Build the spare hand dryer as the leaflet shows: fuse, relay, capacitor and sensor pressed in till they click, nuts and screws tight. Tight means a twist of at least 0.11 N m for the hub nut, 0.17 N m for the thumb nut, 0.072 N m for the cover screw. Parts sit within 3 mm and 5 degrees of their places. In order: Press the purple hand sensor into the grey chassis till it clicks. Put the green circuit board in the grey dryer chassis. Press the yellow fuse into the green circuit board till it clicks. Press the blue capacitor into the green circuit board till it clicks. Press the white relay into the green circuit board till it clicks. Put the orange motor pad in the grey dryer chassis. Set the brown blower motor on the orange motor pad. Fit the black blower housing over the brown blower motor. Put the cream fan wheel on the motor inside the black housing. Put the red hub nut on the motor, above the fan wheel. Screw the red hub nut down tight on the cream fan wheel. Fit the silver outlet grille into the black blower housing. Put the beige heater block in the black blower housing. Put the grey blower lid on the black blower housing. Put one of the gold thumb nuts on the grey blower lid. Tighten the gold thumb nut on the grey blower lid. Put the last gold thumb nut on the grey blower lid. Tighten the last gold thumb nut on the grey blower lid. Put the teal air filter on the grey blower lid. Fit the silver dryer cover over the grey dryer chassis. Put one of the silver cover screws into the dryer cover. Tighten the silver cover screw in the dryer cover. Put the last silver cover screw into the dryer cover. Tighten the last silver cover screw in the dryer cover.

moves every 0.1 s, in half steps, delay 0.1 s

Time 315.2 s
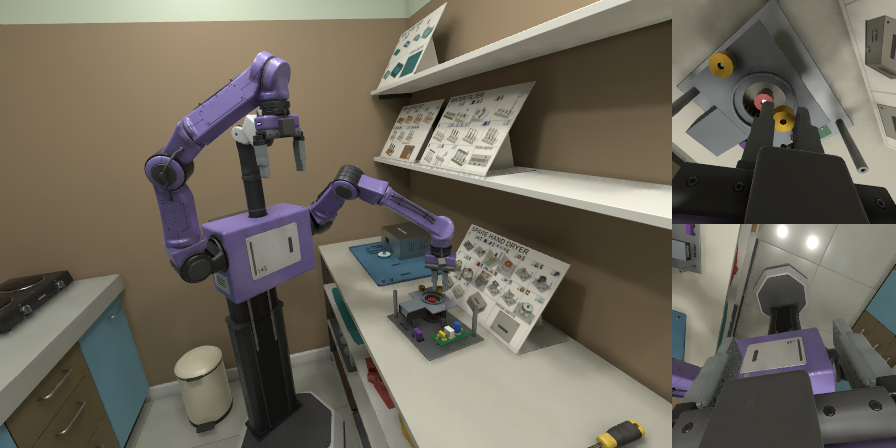C517 R468522438501600500428500430094e398513443 L580638481500600501590501456021e509542494

L500504453
hold
hold
hold
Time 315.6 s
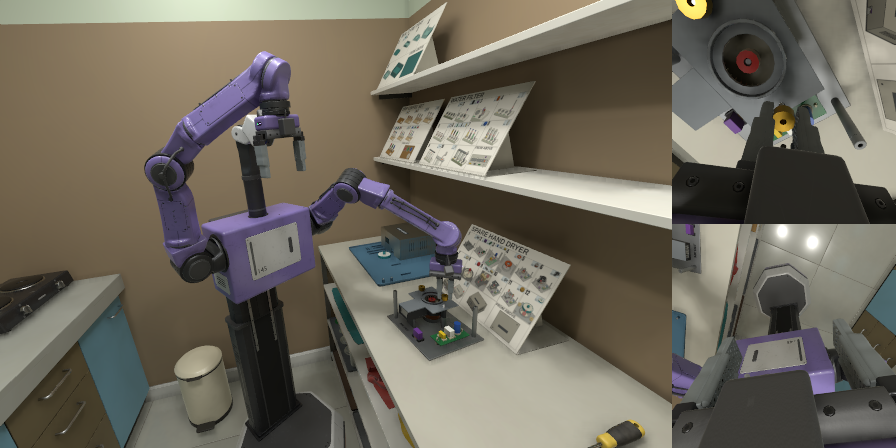C517 R468522438501600500428500430094e398513442 L580639473500600501591500458021e510543493

L500498500
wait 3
L496510498
L495522496
L495530496
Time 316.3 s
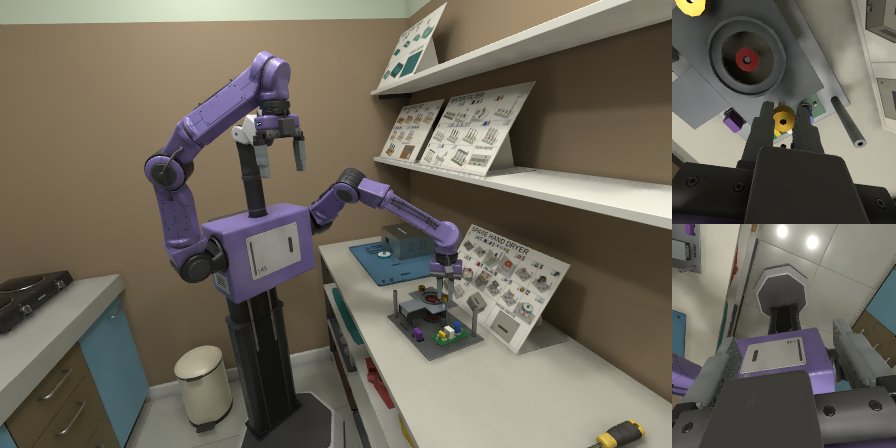C517 R468522438501600500428500430094e398513442 L580639473500600501591500458021e510543493

L496530498
L497522500
L500518500
hold
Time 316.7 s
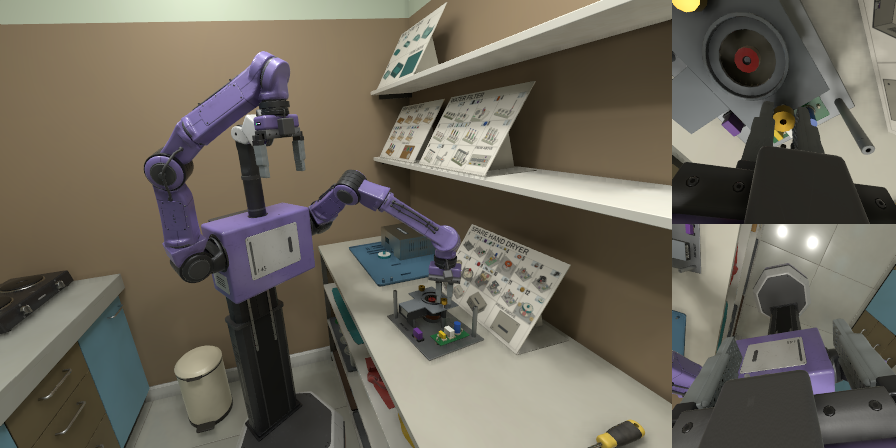C517 R468522438501600500428500430094e398513442 L580644472500600501591500458021e511545492

hold
L502502499502500499500
hold
hold
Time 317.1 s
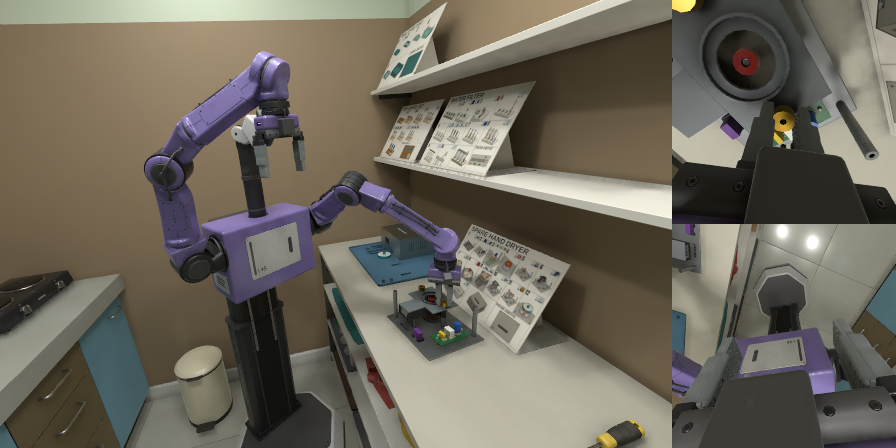C517 R468522438501600500428500430094e398513442 L580644472500600501591500458021e511545492

hold
L502502499498542501500
L502502499498584501500
L503502498498622501500
L503502498498636501500e523486528
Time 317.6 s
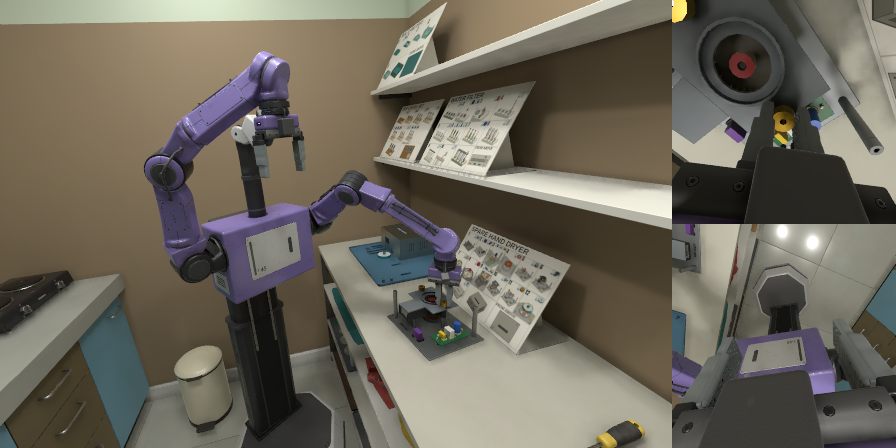C517 R468522438501600500428500430094e398513442 L580644472501600501573500432021e512544494

L503502498498642501500
L502502496498642501500
L502502496498644501500
L500502497498644501500
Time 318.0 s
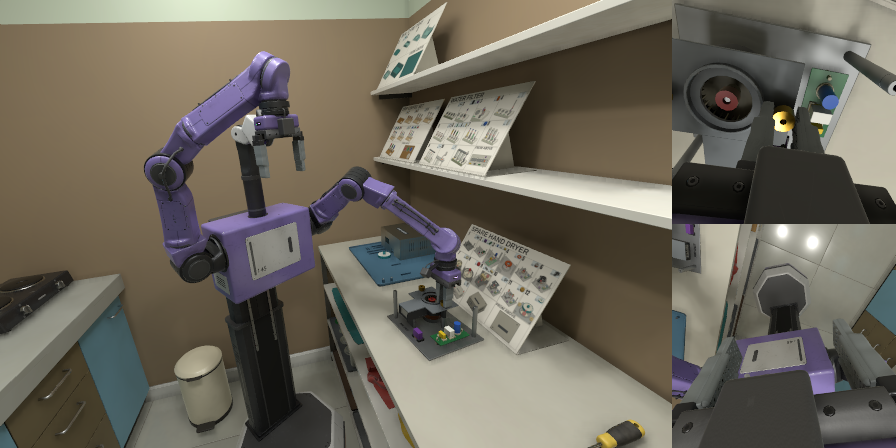C517 R468522438501600500428500430094e398513442 L580644472501600500516500401021e516542499

L500502497500644500504
L500502497500644500500e525492534
L500502497500644500500
L500502497500642500500
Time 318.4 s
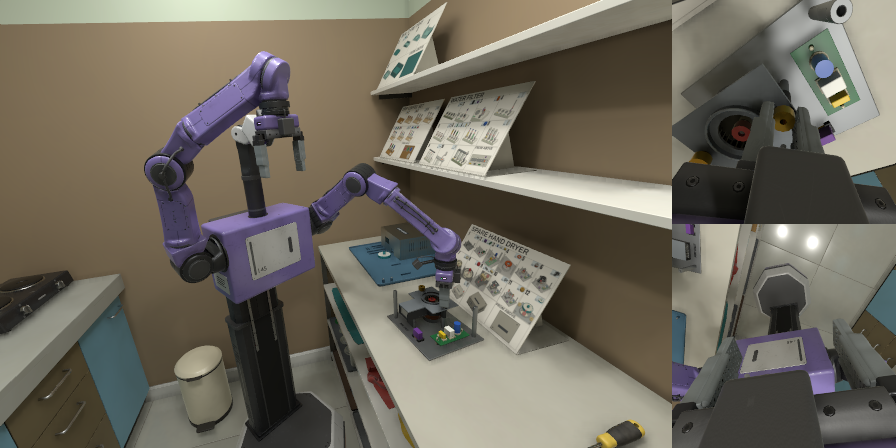C517 R468522438501600500428500430094e398513443 L580644472500600500443500418021e520540505

L500502497500642500500
L499502498500642500500
L499502498500644500500
L499502498500644500500
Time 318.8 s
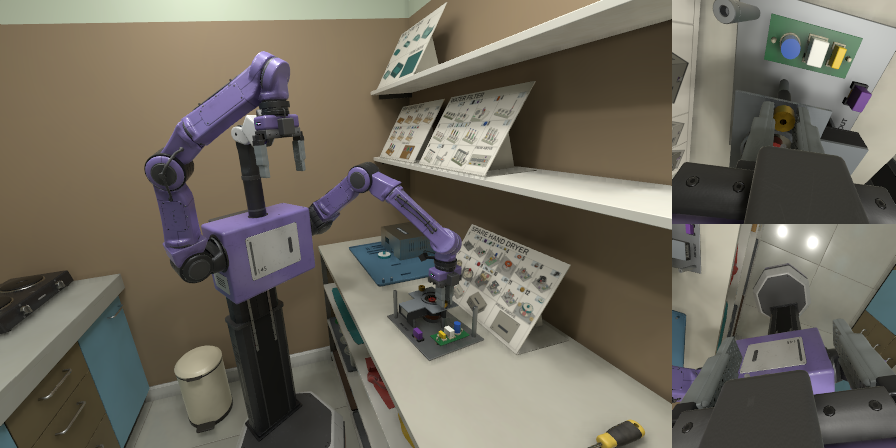C517 R468522438501600500428500430094e398513443 L579644472500600500402500479021e524539511

L499502498500644500500
L499502498500644500500
L499502498500644500500
L500502500500644500500
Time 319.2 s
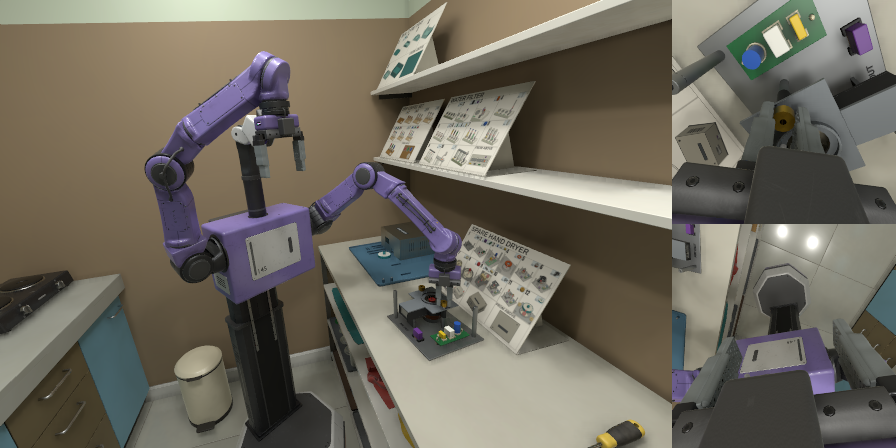C517 R468522438501600500428500430094e398513443 L579644472500600500415500553021e529540519

L500502500500644500500
L500502500500628500514
L502500499500556500509
L503500500501470502500
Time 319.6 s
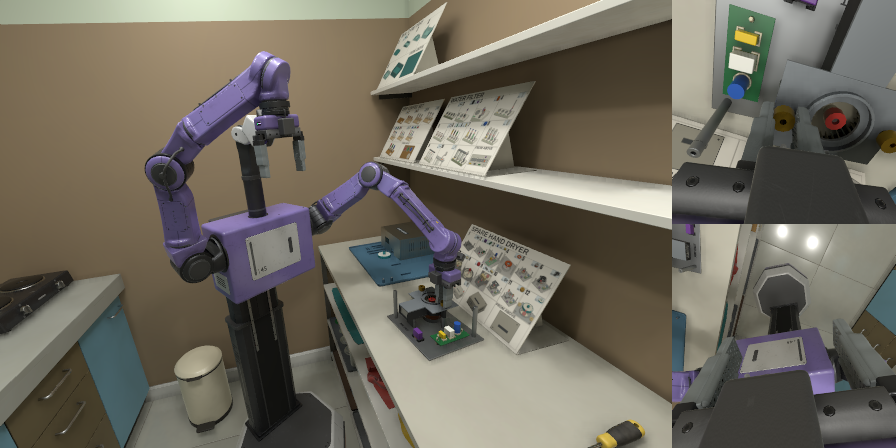C517 R468522438501600500428500430094e398513443 L579644472501600500472500596033e534543525

L503498500501400502500
L500498500500366500500
L500498500500354500500
L500498500500350500500e460486445
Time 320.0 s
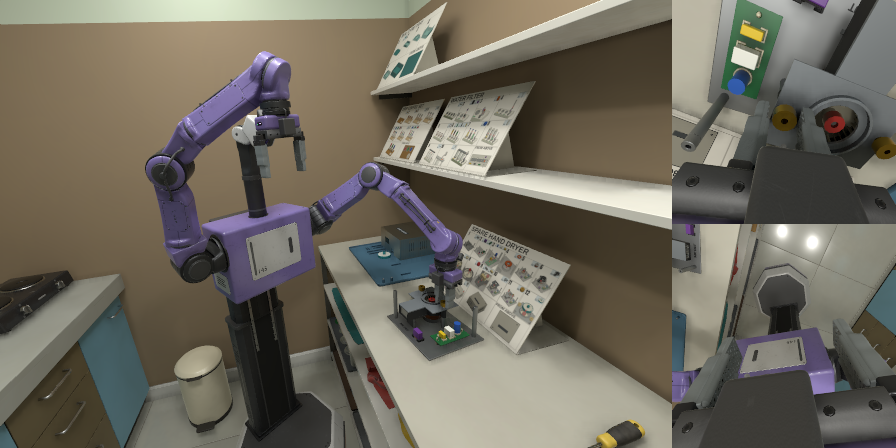C517 R468522438501600500428500430094e398513443 L579644472500600500434500575030e530541520

L500498500500348500500
L502498499500348500500
L500498500500348500500
L500500500500348500500
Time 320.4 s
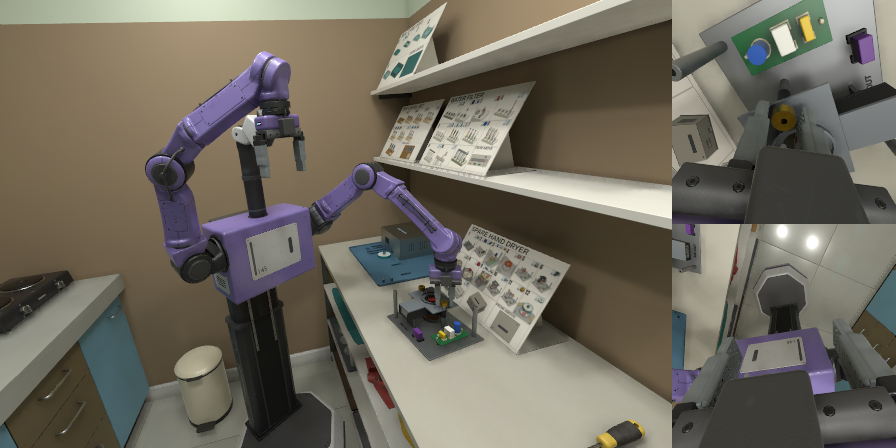C517 R468522438500600500428500430094e398513443 L579644472500600500400500504030e525539512

L500500500500348500500
L500500500500348500500
L500500500500350500500
L500500500500350500500
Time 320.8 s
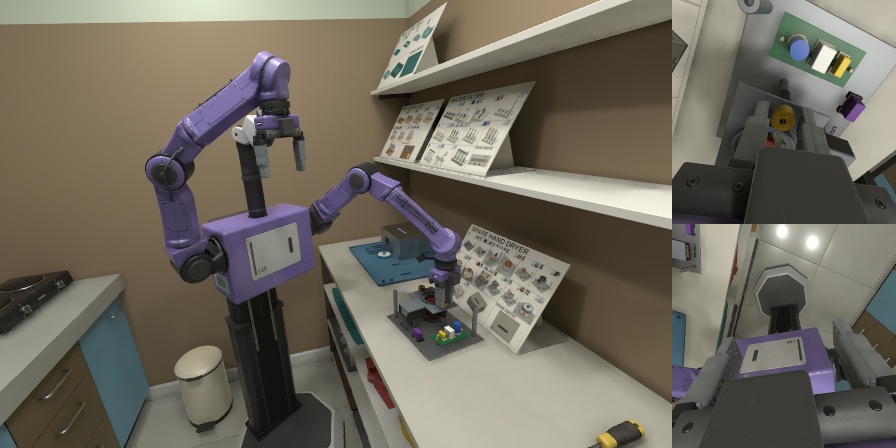C517 R468522438501600500428500430094e398513443 L580644472500600500436500423030e520540505

L500500500500350500500
L500500500500348500500
L500500500500348500500
L500500500500348500500e472518461
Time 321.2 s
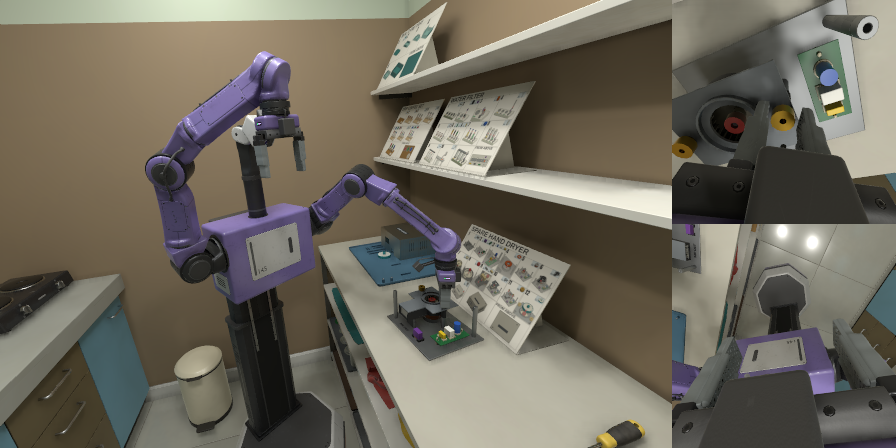C517 R468522438501600500428500430094e398513443 L579644472500600500510500401030e515542499

L500498500500348500500
L500500500500348500500
L500500500500348500500
L500500500500356500500
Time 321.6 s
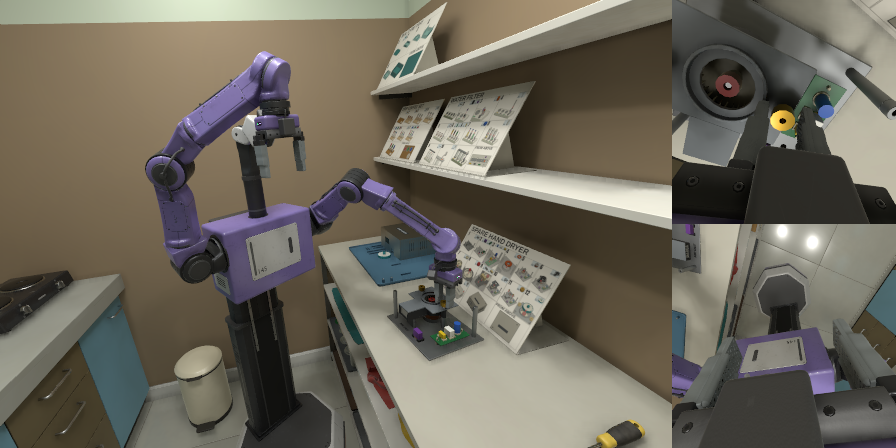C517 R468522438501600500428500430094e398513443 L580644472500600500579500439030e512544494

L500500500500394500500
L500500500500444500494
L500500500500518500500
L500500500500580500494
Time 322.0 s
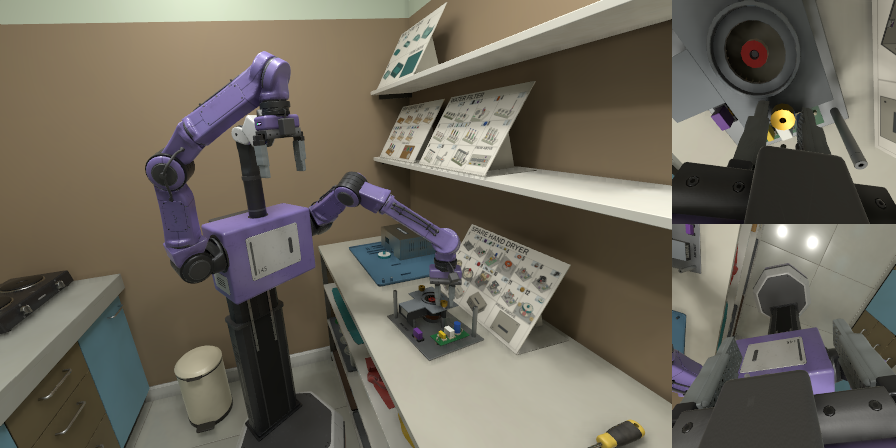C517 R468522438501600500428500430094e398513443 L580644472500600500598500478024e510546492

L500500500500624500500
L502500499500642500494
L502500499500650500500
L502500499500652500494
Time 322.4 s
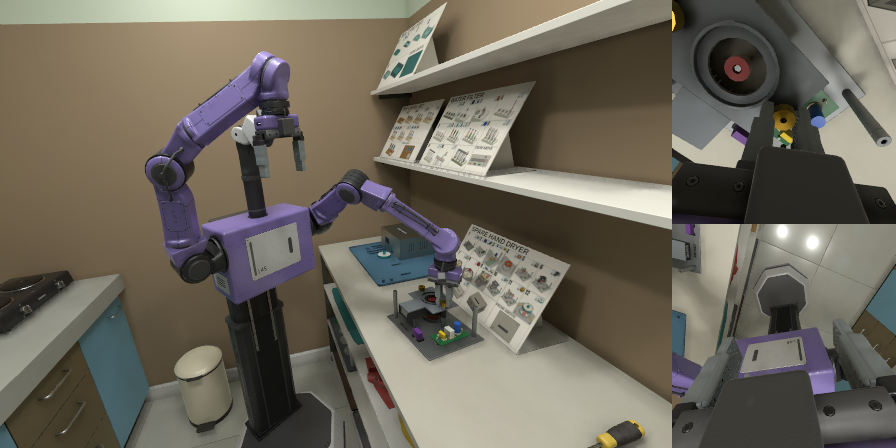C517 R468522438501600500428500430094e398513443 L579644472500600500568500427021e513543496

L502500499500652500500
L502500499498652501500
L502500499498652501500e527488537
L502500499500652500500
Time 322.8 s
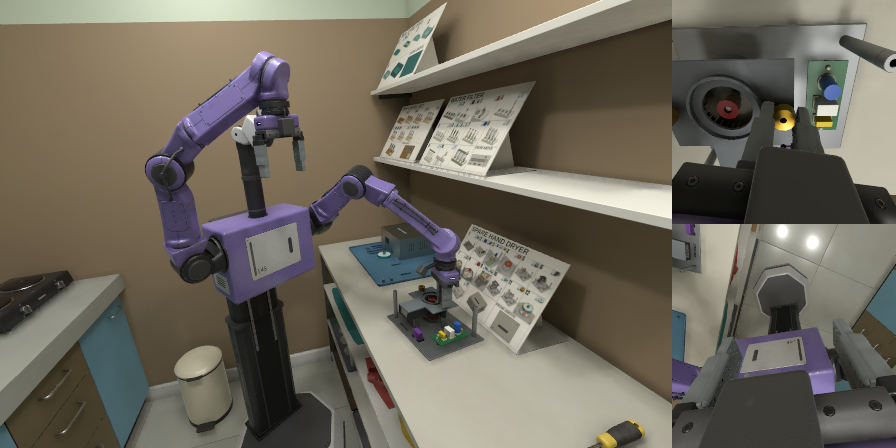C517 R468522438501600500428500430094e398513443 L579644472500600500484500401021e518541502

L502500499500652500500
L502500499500652500500
L502500499500652500500
L502500499500652500500
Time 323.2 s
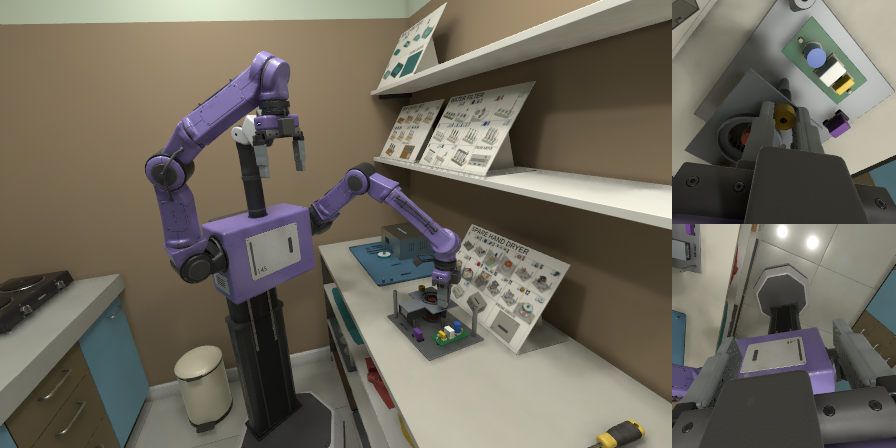C517 R468522438501600500428500430094e398513443 L579644472500600500424500435021e522539508

L502500499500652500500
L502500499500652500500
L500500497498652501500
L500500497498652501500
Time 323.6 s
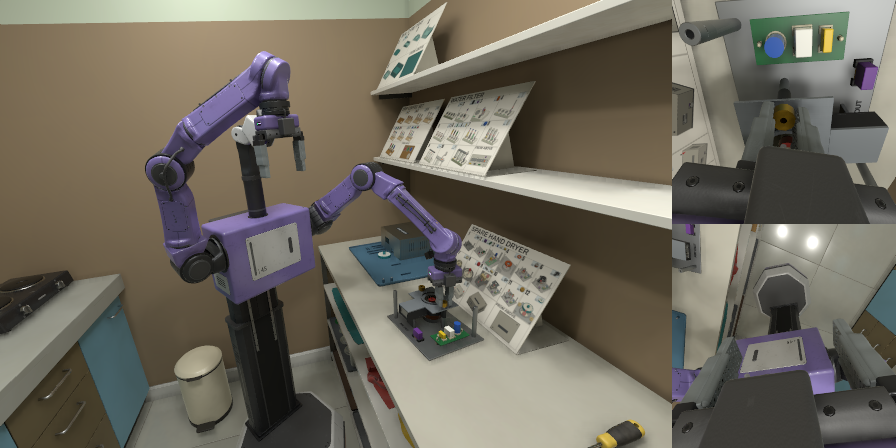C517 R468522438501600500428500430094e398513443 L579644472500600500401500510021e527540516

L500500497498652501500
L500500497498652501500
L500500497500650500500
L500500497500644500500
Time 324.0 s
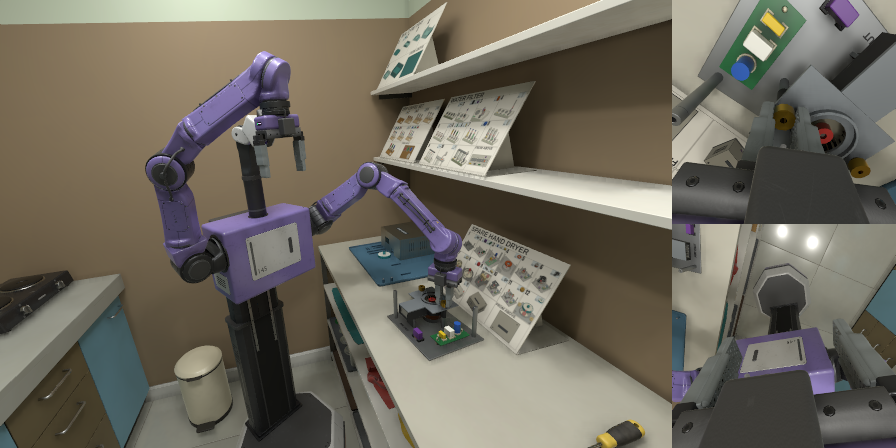C517 R468522438501600500428500430094e398513443 L579644472500600500439500579021e533542524

L500500497500606500500
hold
L502500499498526501500
hold
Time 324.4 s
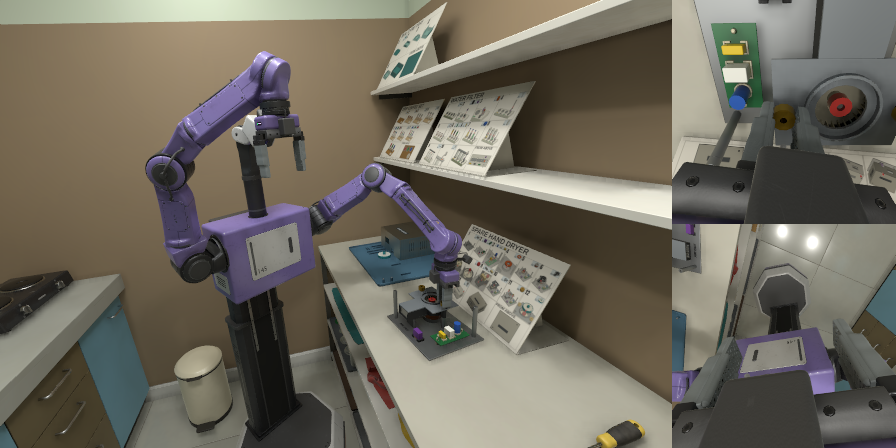C517 R468522438501600500428500430094e398513443 L579644472500600500490500600021e536544528

hold
L500500497500500500500
hold
hold
L500500497500454500514
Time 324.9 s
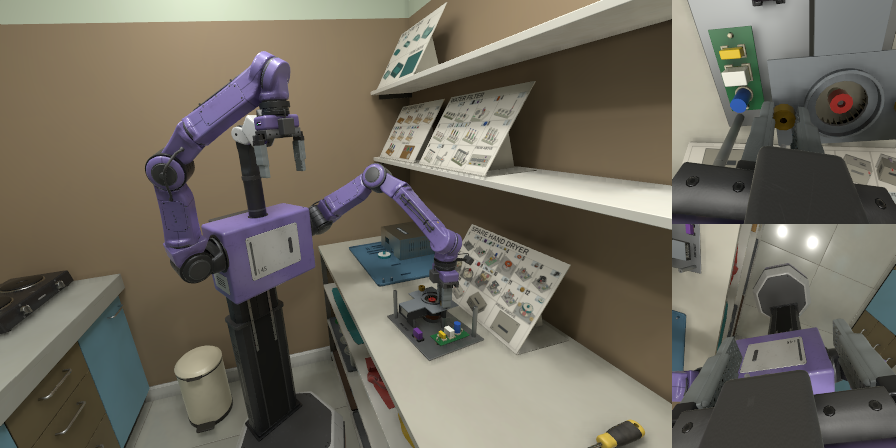C517 R468522438501600500428500430094e398513443 L579644472500600500492500600021e536545528

L499498498500410500509
L500498500500370500500
L498500501500354500500
L498500501500350500500
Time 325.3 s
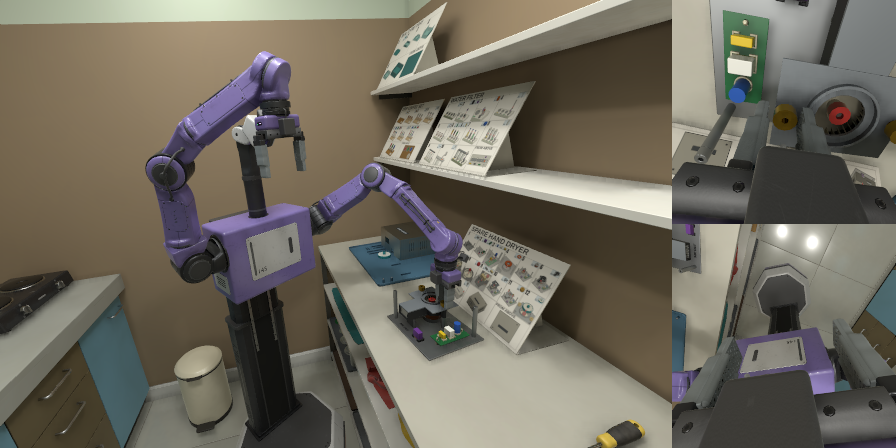C517 R468522438500600500428500430094e398513443 L580644472500600500450500587030e533542523

L500500500500348500500
L500498500500348500500
L502498499500348500500
L500498500500348500500
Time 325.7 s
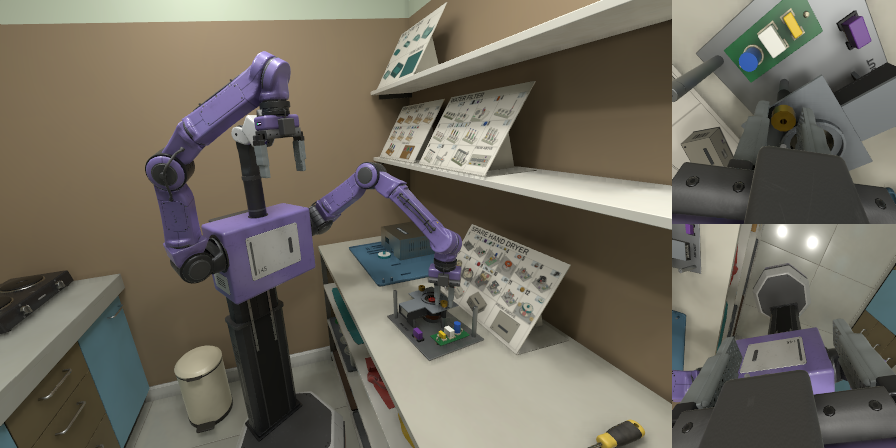C517 R468522438500600500428500430094e398513443 L579644472500600500403500524030e527540516

L500500500500348500500
L500500500500348500500
L500500500500350500500e464506447
L500500500500350500500
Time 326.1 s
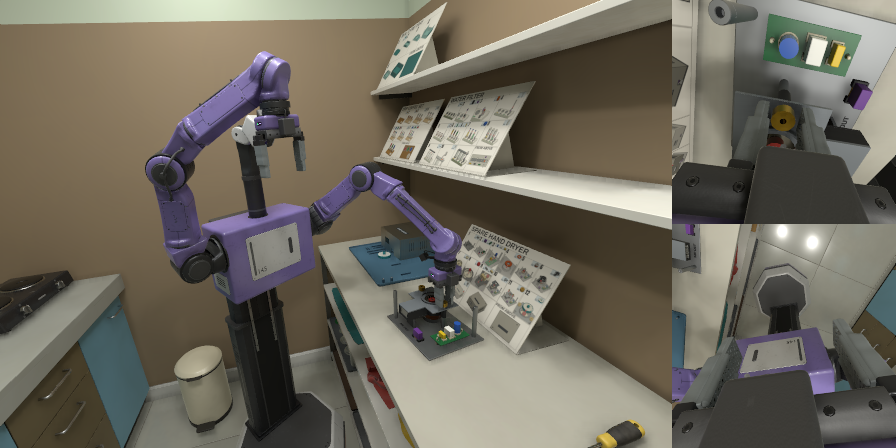C517 R468522438501600500428500430094e398513443 L579644472500600500416500446030e522539508

L500500500500350500500
L500500500500348500500
L500500500500348500500
L500500500500348500500
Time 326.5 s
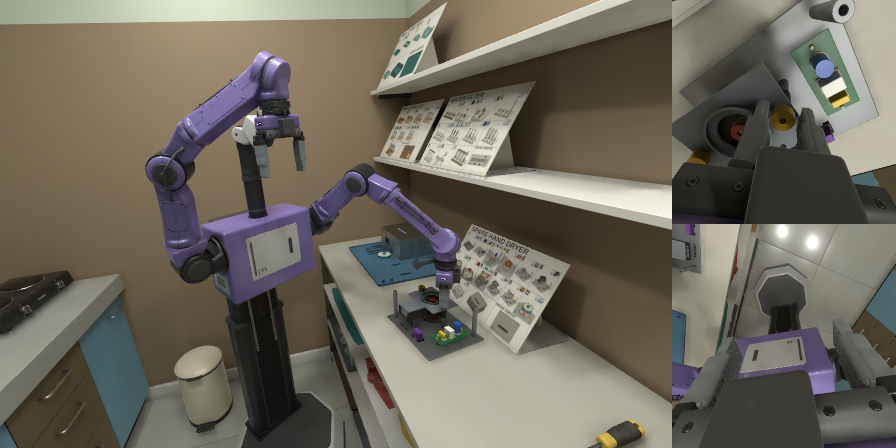C517 R468522438501600500428500430094e398513443 L579644472500600500480500402030e517541501

L500500500500348500500
L500498500500348500500
L500500500500350500500
L500500500500348500500e477518468
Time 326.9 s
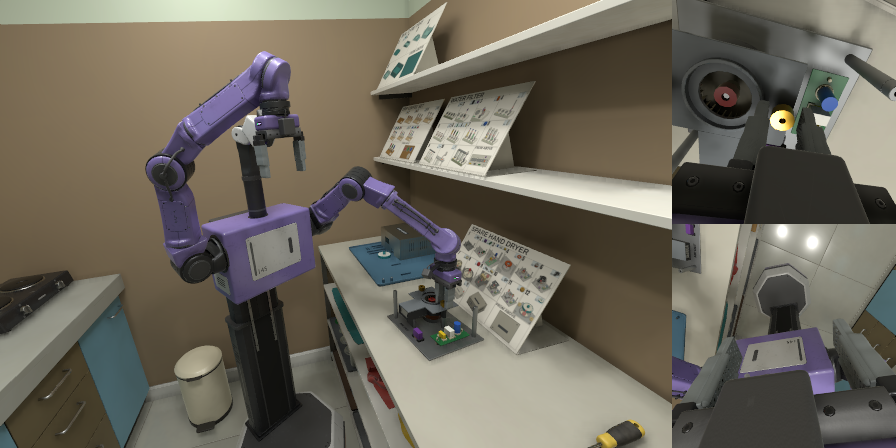C517 R468522438501600500428500430094e398513443 L580644472500600500558500418030e513543496

L500500500500356500500
L500498500500394500500
L500500500500444500494
L500500500500518500500
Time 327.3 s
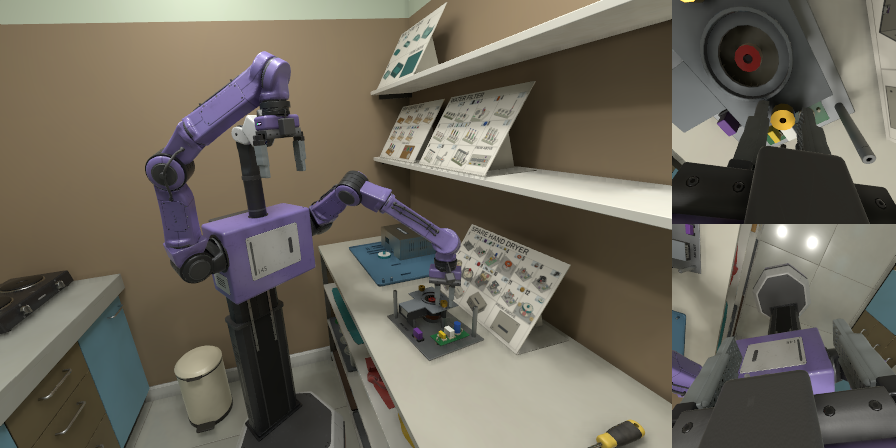C517 R468522438500600500428500430094e398513443 L579644472500600500597500477025e511545492

L500500500499580498494
L500500500499622498500e514486519
L502500499500642500494
L502500499500650500500
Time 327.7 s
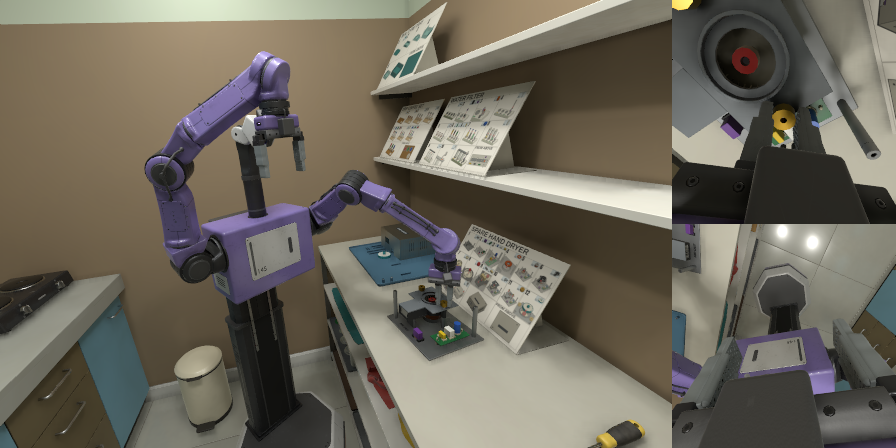C517 R468522438501600500428500430094e398513443 L579644472500600500581500442023e512544495

L502500499500652500494
L502500499498652501500
L502500499498652501500
L502500499498652501500e527488537
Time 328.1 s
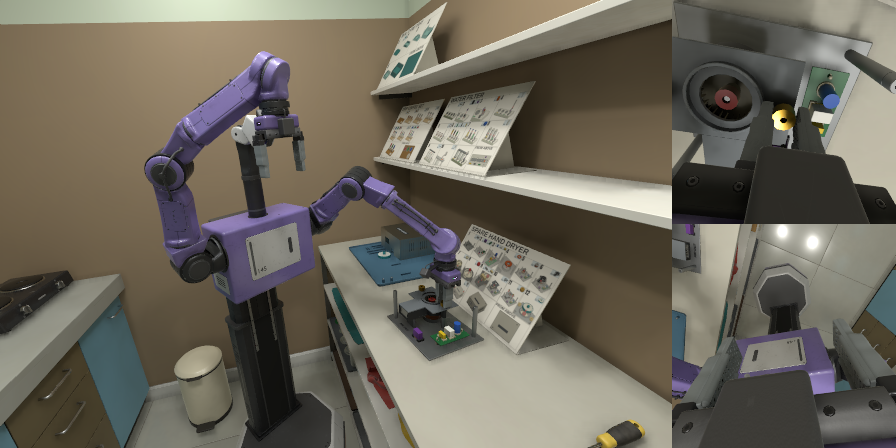C517 R468522438501600500428500430094e398513443 L579644472500600500515500401023e517541500

L502500499500652500500
L502500499500652500500
L502500499500652500500
L502500499500652500500
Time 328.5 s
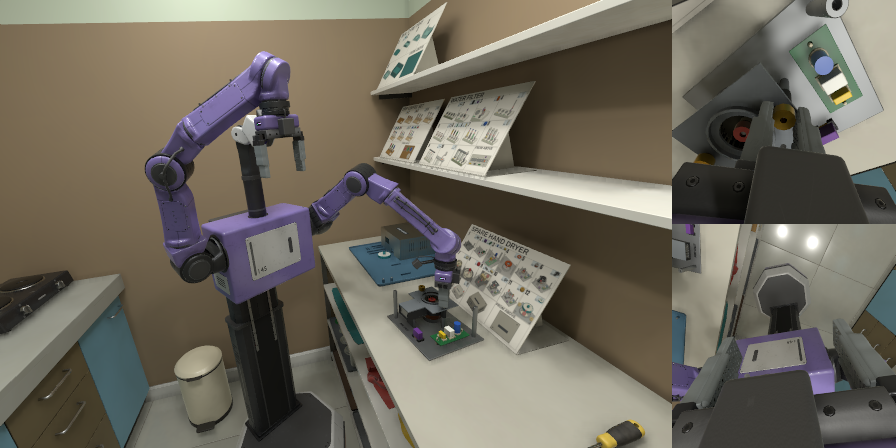C517 R468522438501600500428500430094e398513443 L579644472500600500439500421023e521540506

L502500499498652501500
L502500499498652501500
L500500497498652501500
L500500497498652501500
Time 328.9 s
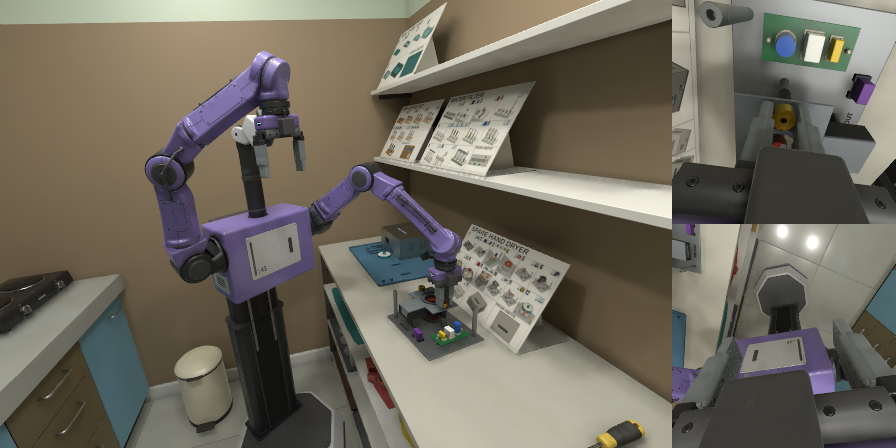C517 R468522438501600500428500430094e398513443 L579644472500600500401500490023e526540513

L500500497498652501500
L500500497498652501500
L500500497498652501500
L500500497498652501500
